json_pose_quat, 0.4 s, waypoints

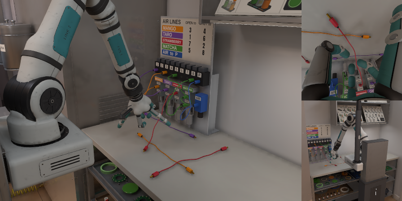R 554 221 118, 43 19 -88, 64 63 45, 27, tips 0 -22 133, 113 -36 129, 13 18 132, -13 17 132, -113 -37 129. Base. Camera -85 -710 594, 55 77 -32, 81 -58 0
{"arm": {"position": [0.554, 0.221, 0.118], "rotation": [0.163, 0.391, 0.888, 0.180], "gripper": 0.027, "thumb": [0.000, -0.022, 0.133], "index": [0.113, -0.036, 0.129], "middle": [0.013, 0.018, 0.132], "ring": [-0.013, 0.017, 0.132], "little": [-0.113, -0.037, 0.129]}, "base": [0.000, 0.000, 0.000]}

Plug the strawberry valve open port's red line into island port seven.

{"arm": {"position": [0.546, 0.209, 0.104], "rotation": [0.108, 0.215, 0.962, 0.130], "gripper": 0.028, "index": [0.113, -0.037, 0.129], "middle": [0.013, 0.018, 0.133], "ring": [-0.013, 0.018, 0.133]}}
